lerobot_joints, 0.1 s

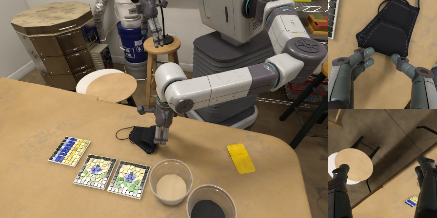R joints 124 13 -83 98 106 -98 -3, 562 57 964, 0 0 -100, 0 100 0, 126, tips 0 -75 146, 12 74 147, -12 74 147. L joints 95 59 -75 72 -94 79 -105, 716 399 777, 17 -11 -98, -45 -89 2, 32, tips 0 25 146, 12 -23 147, -12 -24 147. Torso joints 109. Camera 883 789 1310, -32 -64 -70, -88 48 -5
{"right_j1.pos": 123.5, "right_j2.pos": 13.3, "right_j3.pos": -82.9, "right_j4.pos": 98.2, "right_j5.pos": 105.8, "right_j6.pos": -98.1, "right_j7.pos": -3.1, "right_grip.pos": 100, "right_thumb_x.pos": 0.0, "right_thumb_y.pos": -74.9, "right_thumb_z.pos": 145.6, "right_index_x.pos": 11.5, "right_index_y.pos": 73.6, "right_index_z.pos": 146.7, "right_middle_x.pos": -11.5, "right_middle_y.pos": 73.6, "right_middle_z.pos": 146.7, "left_j1.pos": 94.7, "left_j2.pos": 58.7, "left_j3.pos": -75.3, "left_j4.pos": 71.7, "left_j5.pos": -93.7, "left_j6.pos": 79.3, "left_j7.pos": -105.1, "left_grip.pos": 25, "left_thumb_x.pos": 0.0, "left_thumb_y.pos": 25.2, "left_thumb_z.pos": 145.8, "left_index_x.pos": 11.5, "left_index_y.pos": -23.1, "left_index_z.pos": 147.0, "left_middle_x.pos": -11.5, "left_middle_y.pos": -23.8, "left_middle_z.pos": 146.7, "t1.pos": 109.4}

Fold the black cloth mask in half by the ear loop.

{"right_j1.pos": 123.5, "right_j2.pos": 13.3, "right_j3.pos": -82.9, "right_j4.pos": 98.2, "right_j5.pos": 105.8, "right_j6.pos": -98.1, "right_j7.pos": -3.1, "right_grip.pos": 100, "right_thumb_x.pos": 0.0, "right_thumb_y.pos": -74.9, "right_thumb_z.pos": 145.6, "right_index_x.pos": 11.5, "right_index_y.pos": 73.6, "right_index_z.pos": 146.8, "right_middle_x.pos": -11.5, "right_middle_y.pos": 73.6, "right_middle_z.pos": 146.8, "left_j1.pos": 95.1, "left_j2.pos": 56.8, "left_j3.pos": -75.4, "left_j4.pos": 69.9, "left_j5.pos": -94.2, "left_j6.pos": 79.4, "left_j7.pos": -104.9, "left_grip.pos": 25, "left_thumb_x.pos": 0.0, "left_thumb_y.pos": 25.3, "left_thumb_z.pos": 145.7, "left_index_x.pos": 11.5, "left_index_y.pos": -22.8, "left_index_z.pos": 147.2, "left_middle_x.pos": -11.5, "left_middle_y.pos": -24.1, "left_middle_z.pos": 146.8, "t1.pos": 109.3}
